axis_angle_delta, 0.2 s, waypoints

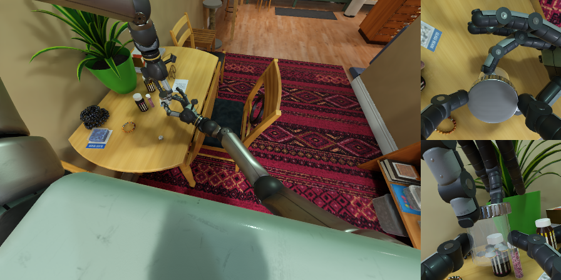R 557 309 142, 27 91 30, 96 -23 -15, 34, tips 0 -27 144, 23 77 145, 0 25 146, -23 78 145. L 563 318 183, 0 0 -100, -57 -82 0, 47, tips 0 35 145, 23 -101 130, 0 -30 146, -23 -102 130. Camera 121 17 606, 50 11 -86, 21 -98 0

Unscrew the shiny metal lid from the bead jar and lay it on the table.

right position: 0.0 0.0 0.0; gripper: 1.9; thumb: 0.0 3.0 -1.3; index: 0.0 0.0 0.0; middle: 0.0 -4.9 -3.1; ring: 0.0 0.0 0.0
left position: 0.0 0.0 0.0; rotation: -0.01 0.02 1.00 4.2; gripper: 3.1; thumb: 0.0 -1.5 -0.3; index: 0.0 0.6 0.5; middle: 0.0 2.5 -0.8; ring: 0.0 0.6 0.5
